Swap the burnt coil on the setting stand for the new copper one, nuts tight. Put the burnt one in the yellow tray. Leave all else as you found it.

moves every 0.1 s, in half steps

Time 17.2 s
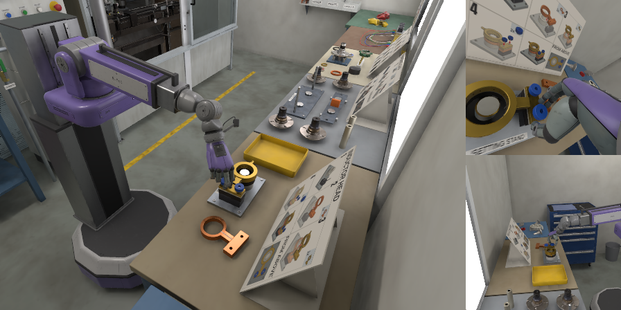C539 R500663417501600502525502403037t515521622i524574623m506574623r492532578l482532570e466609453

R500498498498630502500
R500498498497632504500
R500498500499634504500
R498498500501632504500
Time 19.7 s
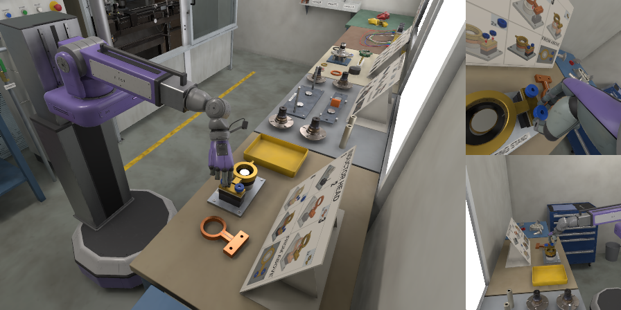C539 R500663417499600501526502403022t516528621i523566623m506566622r492529569l483530560e467609453

R496498499498378498500r500499496l501501498
R496498497500382498500
R496500497501384496500r500500497l500501499
R497500495501384496500
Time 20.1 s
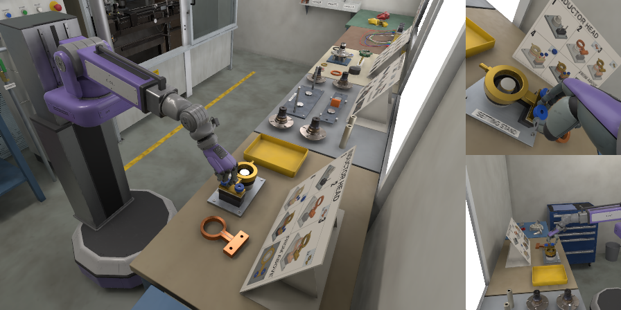C539 R500663417498600500588502452022t516529621i523566623m506566622r492528566l484531557e454609441

R498500498500380498500
R498500498502374498500r500501498
R500500498502368498500
R500500498502366498500
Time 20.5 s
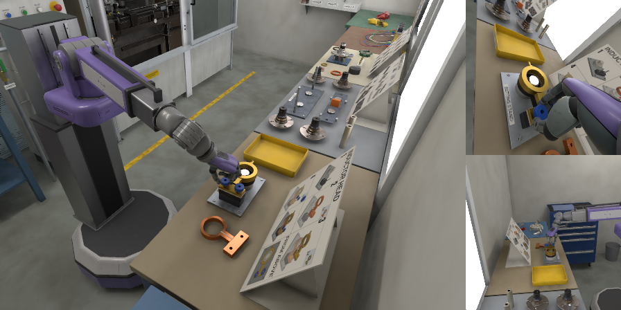C539 R500662417499600499594501534022t516529621i523566623m506566622r492529564l483531557e457610421

R500500498502368498500
R500500498504366501500
R500500500504368503500
R500500500502368502500
